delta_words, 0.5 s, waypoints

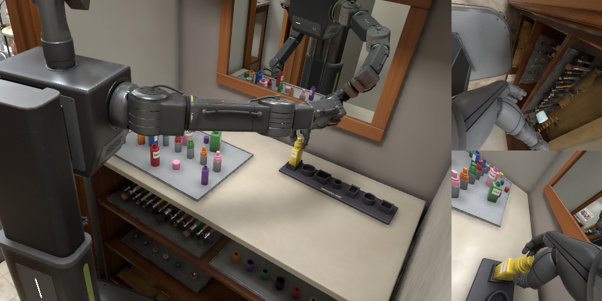R 310 687 1104, 0 100 0, -47 0 88, 36, tips 13 15 105, 20 64 105, 5 63 105, -8 34 55, -18 34 49. L -426 907 941, 90 -22 37, -25 -97 3, 81, tips 13 10 103, 18 -89 104, 3 -90 105, -11 -90 102, -24 -88 86. Base. Camera 1621, 4 56 83, 100 -8 0

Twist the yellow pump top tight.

R up 1 near 1 tipaway 0 close 10t500506500i500496500m500495500r500500500l501499501 L near 1 tipaway 0t500500500i500500500 B500500500
